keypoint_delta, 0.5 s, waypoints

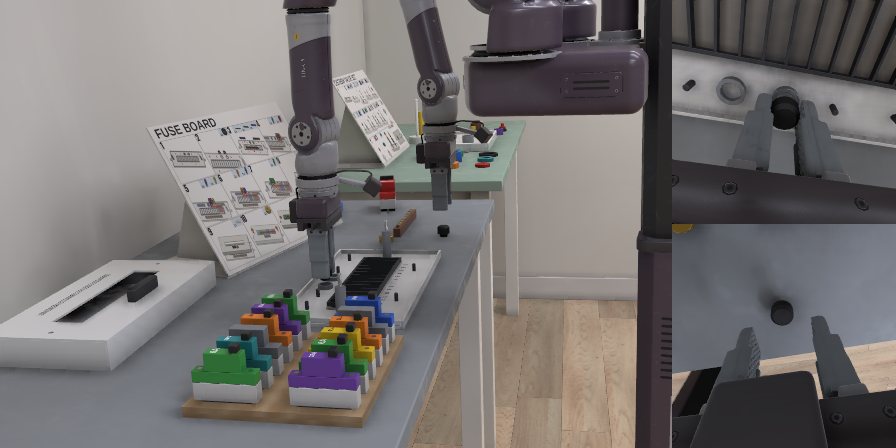R 188 356 1687, 0 100 0, 25 0 97, 46. L -44 387 1367, 0 100 0, -25 0 -97, 23. Base. Camera 427, -1 22 97, 100 6 0

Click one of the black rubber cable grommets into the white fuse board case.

R500501500 L500508498505501523495500481 B500500500
